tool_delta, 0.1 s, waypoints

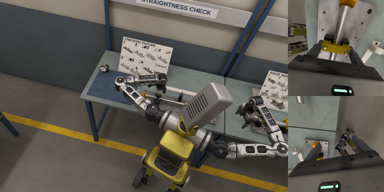R 735 1148 729, 0 100 0, 10 0 -100, 100. L 211 1270 981, -1 100 0, 24 1 97, 80. Base. Camera 1348, 6 79 61, 100 -8 0

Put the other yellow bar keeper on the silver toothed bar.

R500500500 L500500501500500500490 B500500500
